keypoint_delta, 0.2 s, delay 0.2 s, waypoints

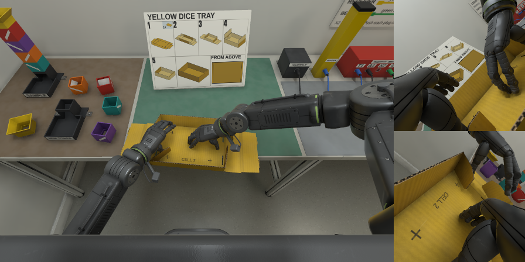R 26 611 322, -2 100 1, -100 -2 10, 81, tips 13 -10 103, 17 88 105, 3 90 105, -10 90 102, -24 88 86. L -104 566 331, 25 83 50, -38 56 -74, 81, tips 13 10 103, 18 -89 104, 4 -90 106, -11 -90 102, -24 -88 86. Base. Head 0 57. Camera 1425, 0 84 54, 100 0 0

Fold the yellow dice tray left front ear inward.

R499504501503498498503501498t501500500i500502500m500499501r500500500l501500500 L509501492502498502499503496t501500500i500499500m500501500r500500500 B500500500 E505498
